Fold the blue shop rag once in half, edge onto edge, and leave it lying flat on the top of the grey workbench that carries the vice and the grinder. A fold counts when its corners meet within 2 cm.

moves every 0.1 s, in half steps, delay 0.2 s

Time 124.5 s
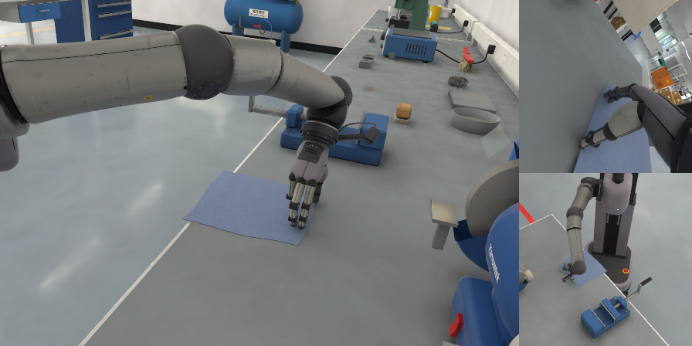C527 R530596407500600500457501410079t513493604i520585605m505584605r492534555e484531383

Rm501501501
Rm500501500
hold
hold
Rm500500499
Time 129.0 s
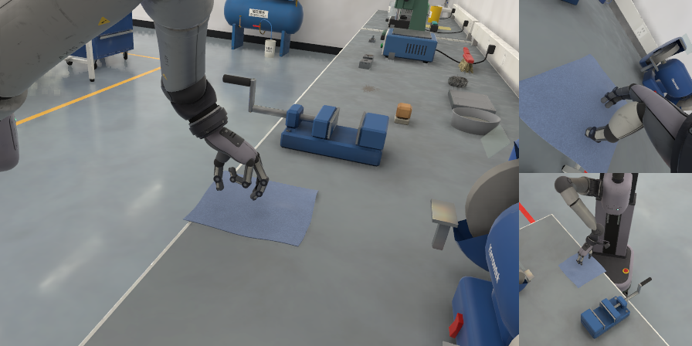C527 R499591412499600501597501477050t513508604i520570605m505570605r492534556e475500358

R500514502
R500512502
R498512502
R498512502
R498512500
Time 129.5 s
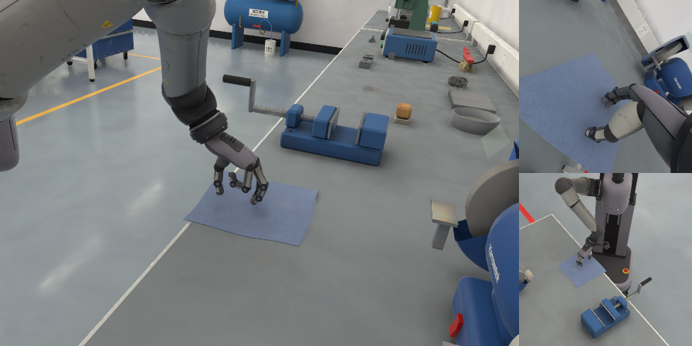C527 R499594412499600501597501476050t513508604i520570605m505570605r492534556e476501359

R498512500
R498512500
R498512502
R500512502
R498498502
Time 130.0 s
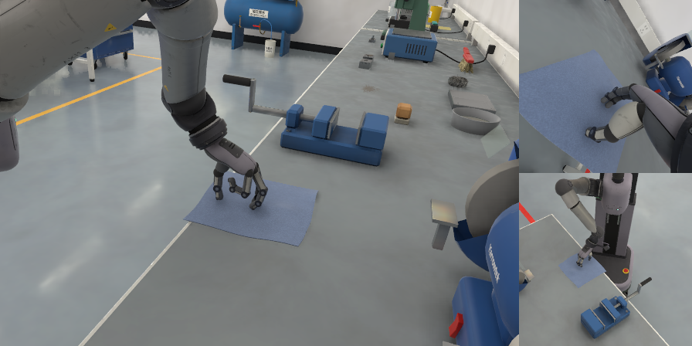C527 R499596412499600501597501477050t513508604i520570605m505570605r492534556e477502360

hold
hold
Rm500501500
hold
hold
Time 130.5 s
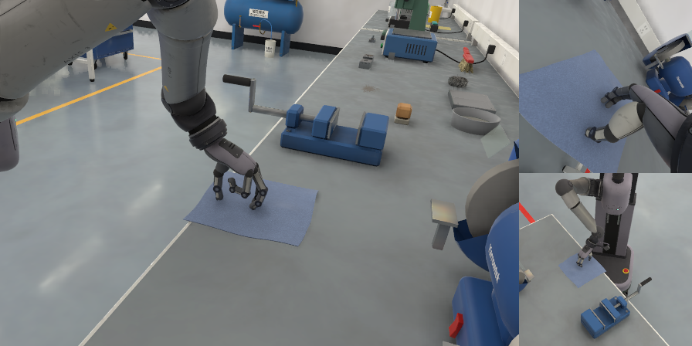C527 R499596412499600501597501476050t513508604i520571605m505571605r492534556e477502361

R500504500
R498508504
R492508519500502500500
R484508534500504502500m500500501
R484508534
hold
Ri501499500
Rm501499501
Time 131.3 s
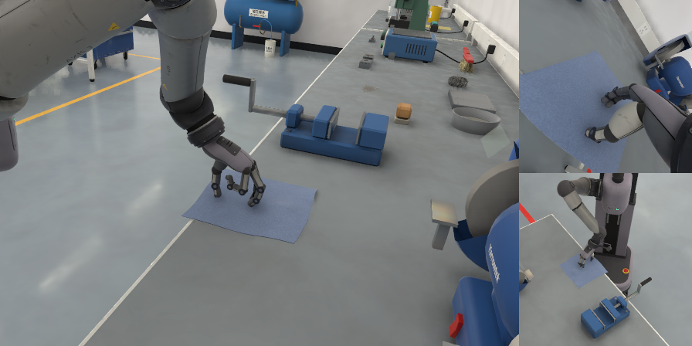C527 R498596415499600501597501475051t513508604i520571605m505571605r492534556e477503364

hold
Rt499500500
R498506504
R498498502
R498490504500500500500
R491478507497500490500
R483466512493502477500m500500501
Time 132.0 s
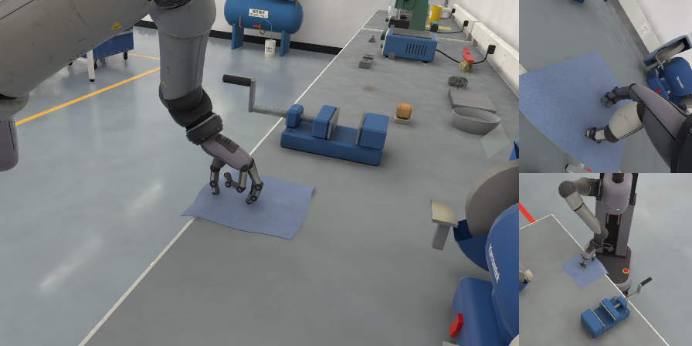C527 R497596417499600500597501475050t512508604i520570605m506571605r492534556e477503366

R467462523490502465500t501500500i499500500m499500500
R454466531487504458500
R445476538487504454500m500500499
R437486543485504452500
R433500545485504450500
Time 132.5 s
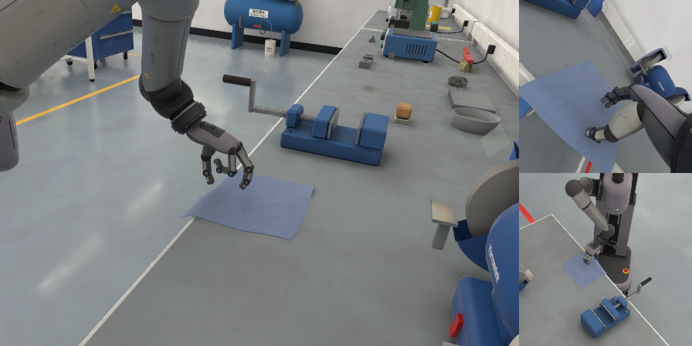C527 R493590420516599495595483474050t513508604i520570605m505570606r492534556e473499373

R433514543485504450500
R444534536485504450500
R457548527485502450500e454590622
R480554514487502456500e478596590
R504552502490500465500e491588561
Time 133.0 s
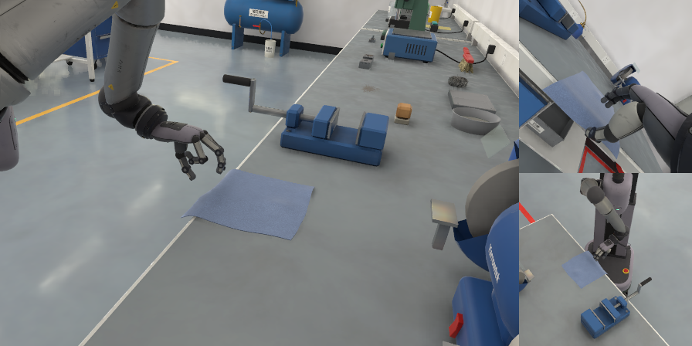C527 R483592427547587485583451474050t513508604i520570605m505570605r492534556e462503399

R525540495493500477500e500558532
R536528488e507534511
R538514488499500494500
R536508486
R534502488
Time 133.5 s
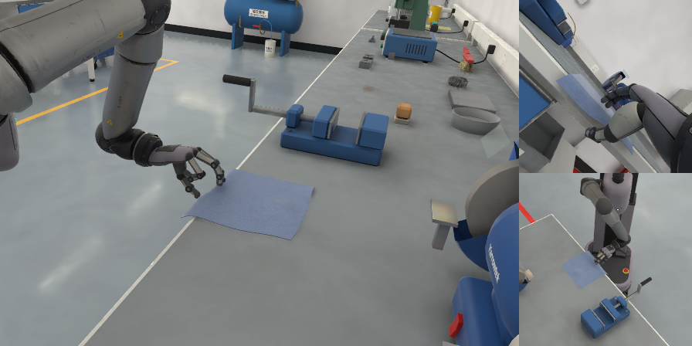C527 R484599428562576480572435477050t513508604i520570605m505570605r492534556e459517411

R529500489
hold
R510498497
hold
hold
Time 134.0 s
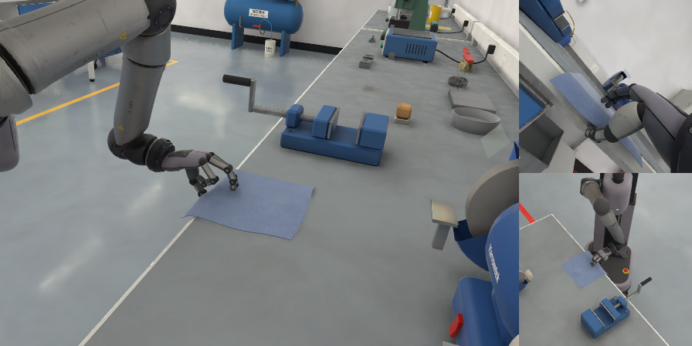C527 R491600425563575479571434477050t513508604i520570605m505570605r492534556e462517409

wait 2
R496494500t500504500i500496500m500496500
R494486501t500505500i500495500m500495500
R492480501t500505500i500495500m500495500
R492476503t500505500i500495500m500495500
R490474503i500495500m500495500
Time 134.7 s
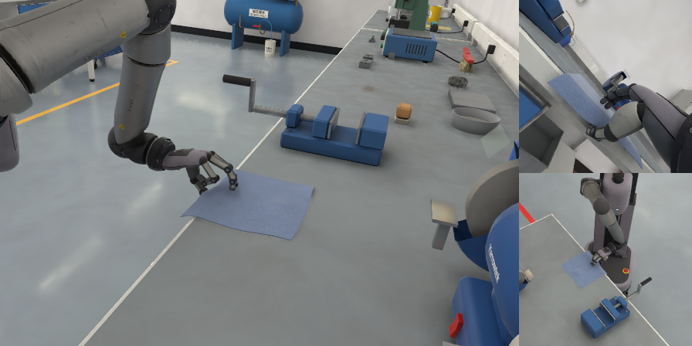C527 R491599425563575480572434477043t513511604i520566605m505567605r492534556e462517409

R487474505t500504500i500495500m500495500
R485478504t500504500i500495500m500495500
R487484505t500504500i500495500m500495500
R490490503t499504500i500495500m500495500
R492494503t499504500i500495500m500495500
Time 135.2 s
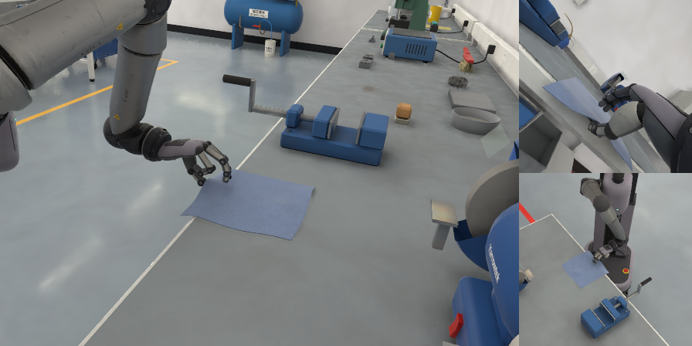C527 R489595426563575480571434477029t513517604i519559605m505559605r492534556e461513408

R494496501t500504500i500495500m500495500
R494498501t500505500i500495500m500495500
R494500501t500505500i500495500m500495500
R494502503t500505500i500495500m500495500
R492502503t500505500i500495500m500495500
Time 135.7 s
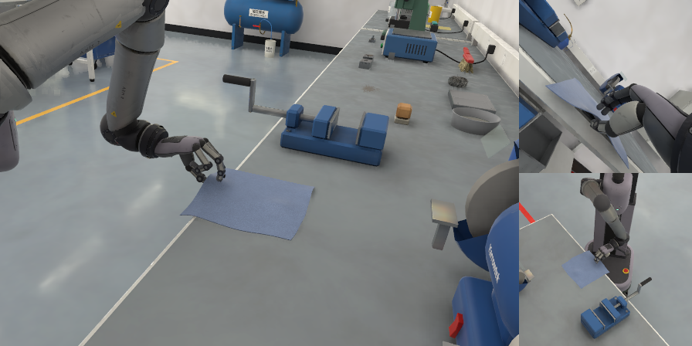C527 R487594426563575479571434477016t513523605i520551605m505551605r492534556e460513408

R492504503t500505500i500494500m500495500
R492504501t500505500i500494500m500495500
R494506501t500505500i500494499m500494500
R494504501t500505500i500494498m500494500
R496500502500500502500t500506499m500494499
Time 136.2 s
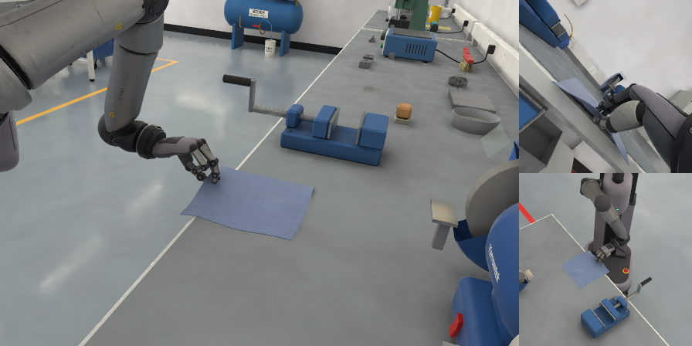C527 R486595427563575480571434477001t513530605i520544606m505544606r492534556e460513409

R502486498503500510500t500505499i499497499m500497498
R511468495507500523500t501509497i498496499m499495497r500500499
R523450491512500536500t501513496i498494498m498493496r500500497
R531440489514500540500t501515495i498493497m498492496
R525450493511500531500
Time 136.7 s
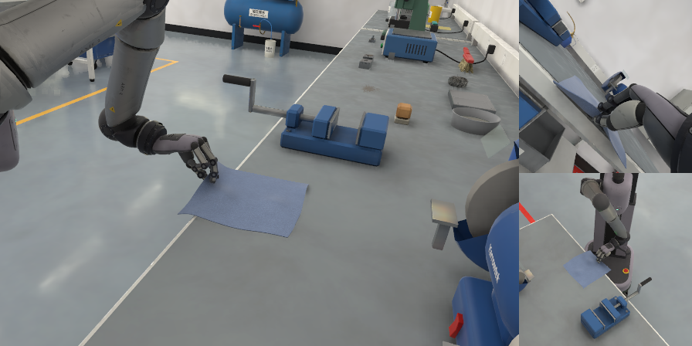C527 R486593427558579481576439476000t512531605i520542606m506541606r492534555e461511407

R515468496t502515495r500500498
Rr500500498
Rr500500498
Rr500500498
Rr500500498
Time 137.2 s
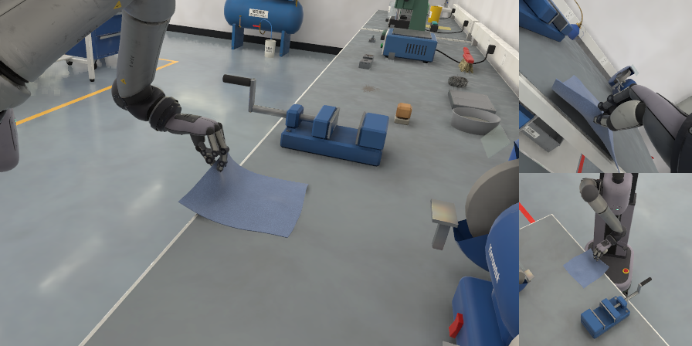C527 R490586426544589485584453473000t511532605i521541605m504541606r492534551e465501393

Rr500501498
Rr500501498
hold
R500500500r500501499
Rr500501499
hold
R500500500r500501499
hold
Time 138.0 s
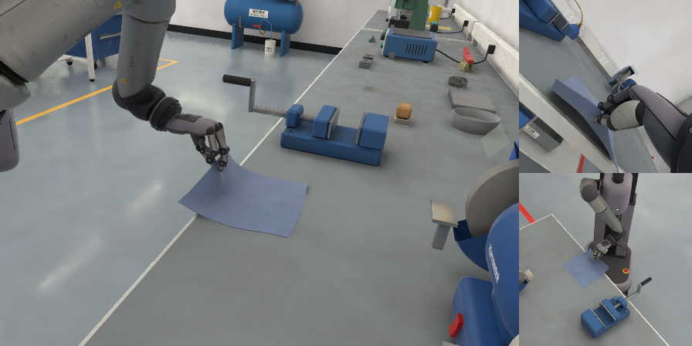C527 R490586425544589485584454473000t511532605i521541605m504541606r492536548e466501393

hold
R519482494504494515500
R538466488509488529500
R559458480511484542500
R569460476513480546500
R575470474513480548500
R575480474511480546500
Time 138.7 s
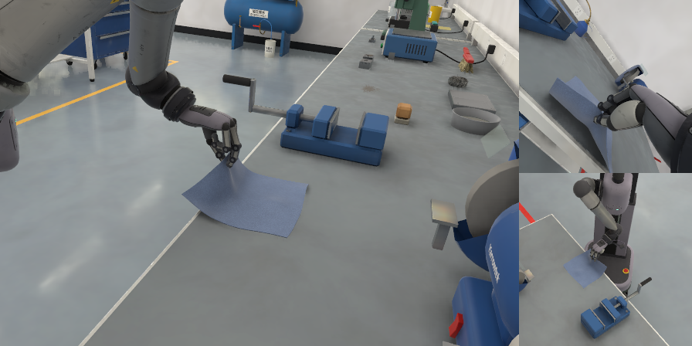C527 R495582424531595491591467476000t511532605i521541605m504541606r492536547e468498382

R557488480508486533500
hold
R512496497501496508500
hold
R500498502
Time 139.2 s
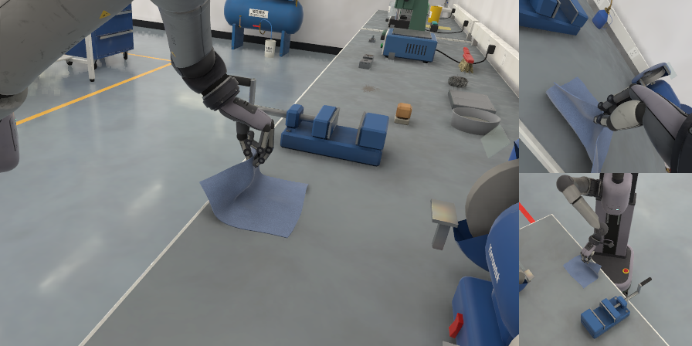C527 R506580420508600499598491484000t511532605i521541605m504541606r492536547e474498360

hold
hold
hold
hold
hold
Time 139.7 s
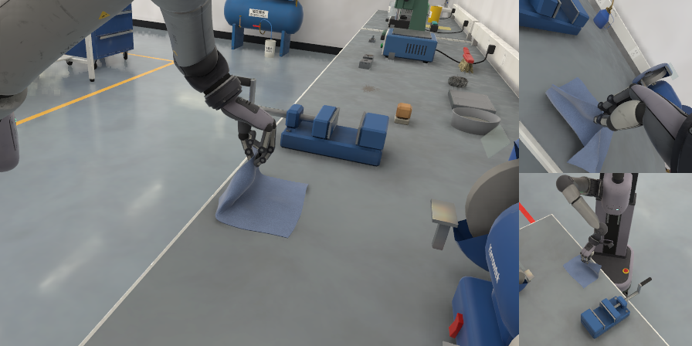C527 R506579420508600499599492485000t511532605i521541605m504541606r492536547e474498360

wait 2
R496498496502506514500
R493498491505512529500
R489498487507516541500
R488498485509516541500
R487498487510516539500
R487498489510516535500
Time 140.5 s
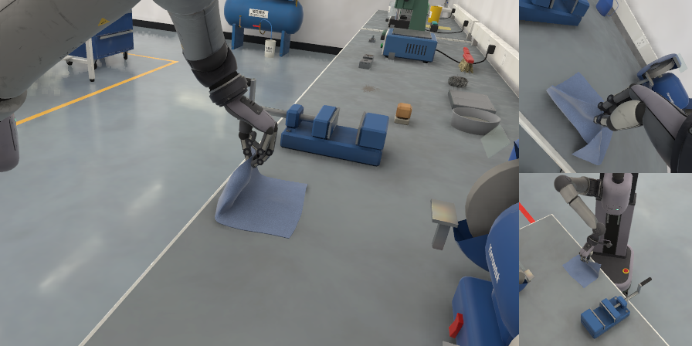C527 R505579419494600501598506479000t511532605i521541605m504541606r492536547e475499357

R485500490509516529500
R485500492507514525500
R485500494506512521500
R484498496504510517500
R484498498503508512500
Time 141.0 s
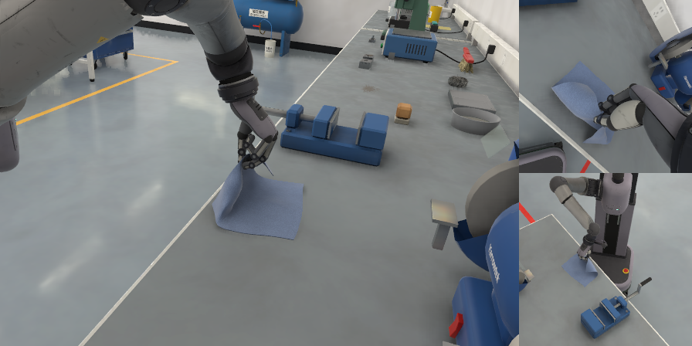C527 R502579417473596509591528470000t512532605i521541605m504541606r492536547e477503351

R482500500
R482500502500504502500
R479502506498502496500
R479504510497500490500
R479508512494500483500
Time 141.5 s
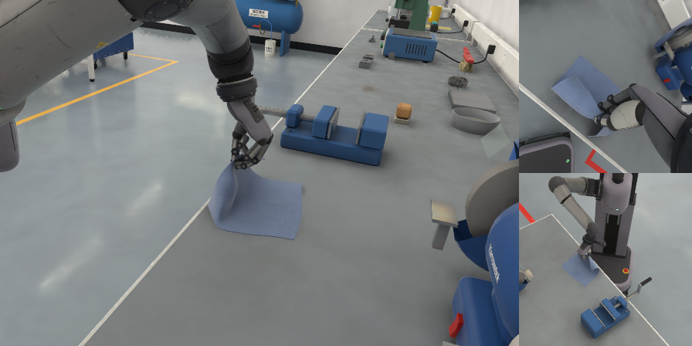C527 R499579416467594512588535467000t512532605i521541605m504541606r492536547e477504349

R476512513493500477500
R476514515489500471500
R476518517488500466500
R474520517486500464500
R476522519486500464500
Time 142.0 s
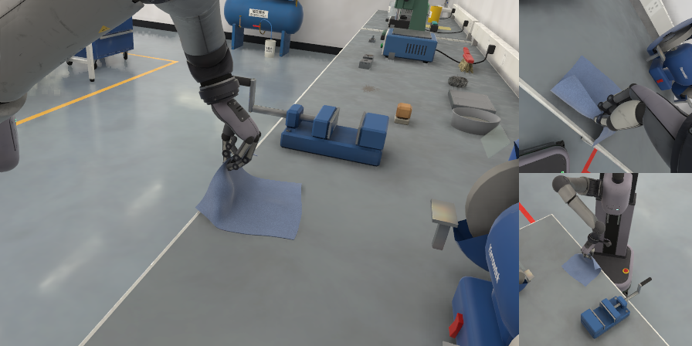C527 R495582418480598507591521465000t512532605i521541605m504541606r492536547e476501354

R476522519488500464500
R478522518488500466500
R480522516489498469500
R480524516489496471500
R482524516491494471500
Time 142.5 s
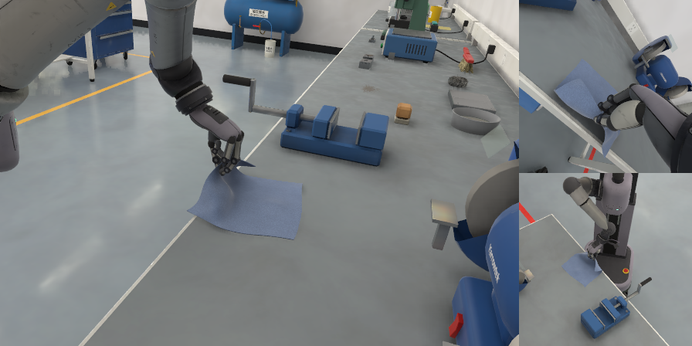C527 R492586421503600498593497464000t512532605i521541605m504541606r492536547e472497369

R482526518491492473500
R484528516491490473500
R484530516491490473500
R486528517491488475500
R489520513494492481500
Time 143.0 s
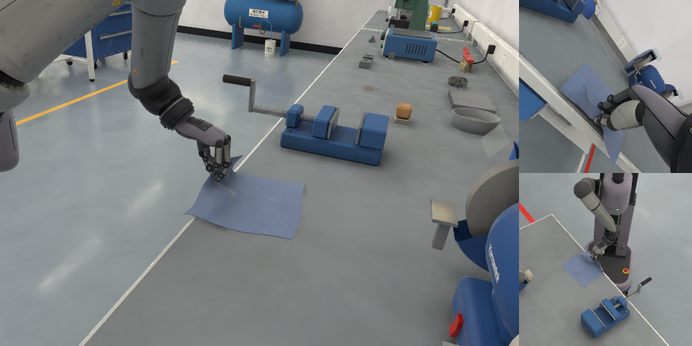C527 R489591424522597493592477470000t512531605i521541605m504540606r492536547e469499383

R493512507
hold
hold
hold
hold
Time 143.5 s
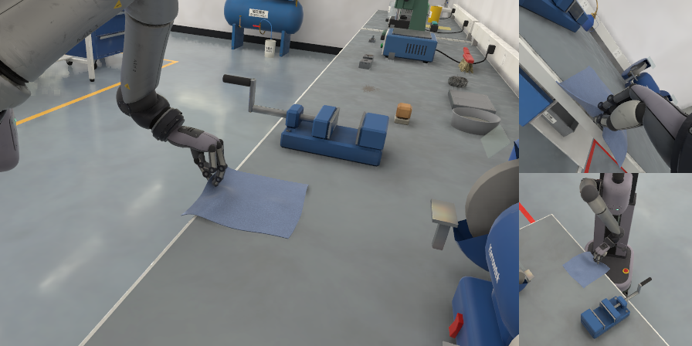C527 R488594426532594491591467474000t512532605i521541605m504540606r492536547e466502392

hold
hold
hold
R504498498503490512500
R508496497506482523500
R513494495508476533500
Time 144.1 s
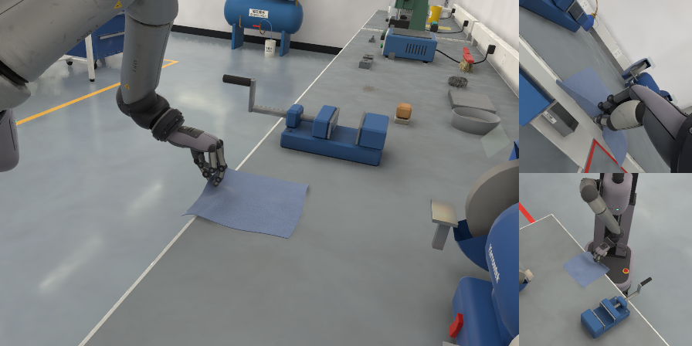C527 R488594426532594491591467474000t512532605i521541605m504540606r492536547e466502392

R515494496508474539500
R519494496505474541500
R521492496505474543500
R523492496505476543500
R525492497503478543500
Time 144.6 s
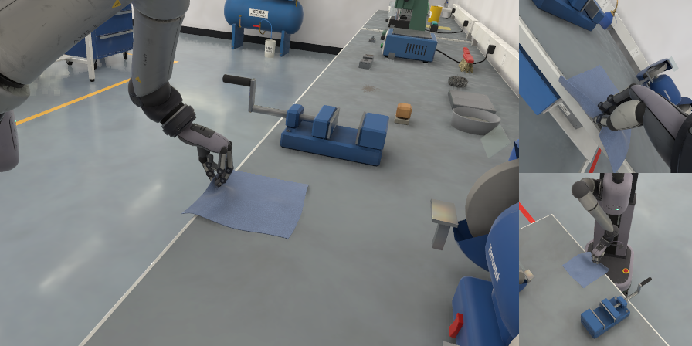C527 R490594425513599497598487486000t512531605i521541605m504540606r492536547e471499379

R527492495503480545500
R529494495501482544500
R533494496501482546500
R535494494499484546500
R539494494497486548500
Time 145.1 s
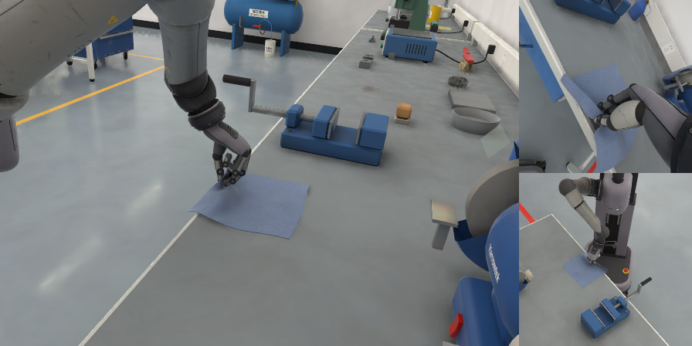C527 R494593425484599499599516500000t512532605i521541605m504540606r492536547e476501363

R539492492497486546500
R529494495498490534500
hold
hold
hold
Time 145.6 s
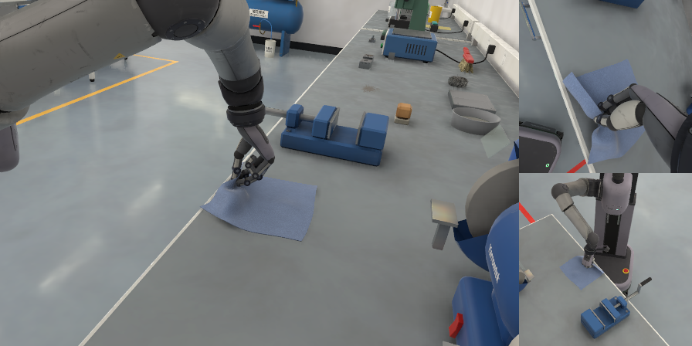C527 R500592423456590495589544509000t512532605i521541605m504540606r492536547e481509356

hold
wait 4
R496498502
hold
hold
hold
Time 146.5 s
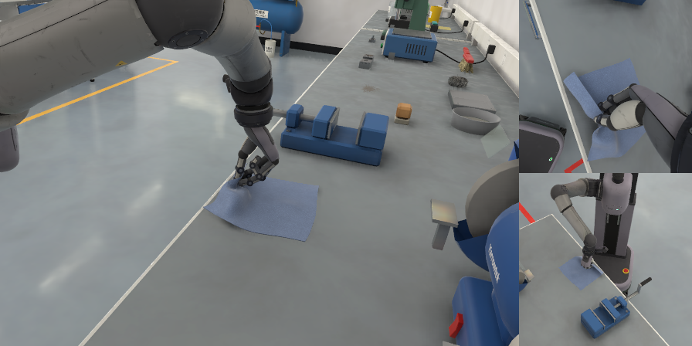C527 R501591423453588495587547510000t512532605i521541605m504540606r492536547e482510356

hold
R496490502499514506500
R494482499499526512500
R494476499500530516500
R498474500500526518500
R510474497500514518500
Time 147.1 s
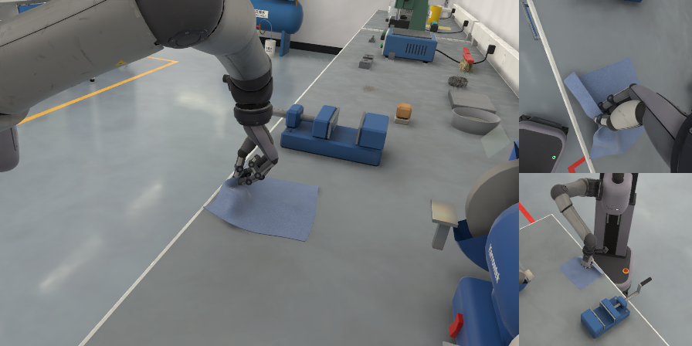C527 R500590423451587497587549505000t512532605i521541605m504540606r492536547e482510356

R523476496500502518500
R537480492500494518500
R545484491500492518500
R548486487500498518500
R544490487500508520500
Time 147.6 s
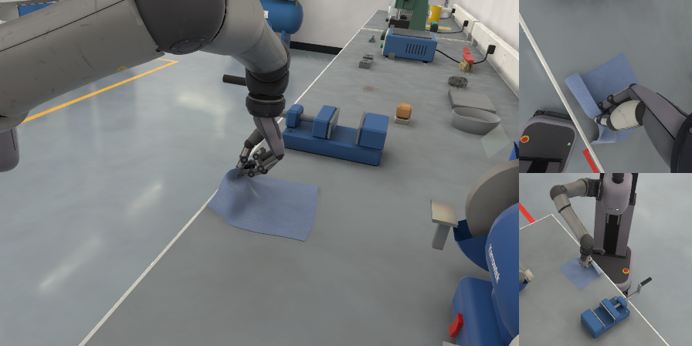C527 R502586423441580502580559497000t512532605i521541605m504541606r492536547e482512355

R540492484502520520500
R534496484502530520500
R524498487502526516500
R513498491
hold
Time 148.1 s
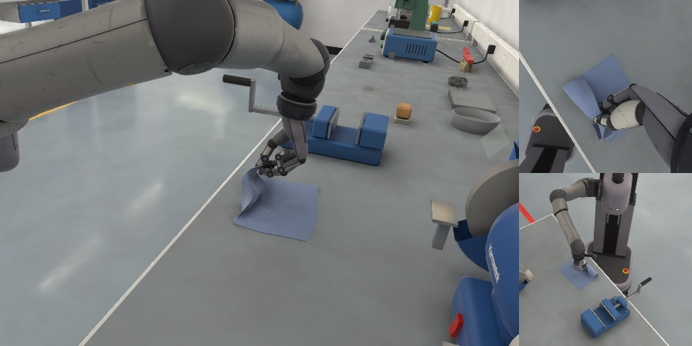C527 R511584420431572506571570493000t512532605i521541605m504541606r492536547e485517356

hold
hold
hold
R516500498499496494500
R533504494497490490500
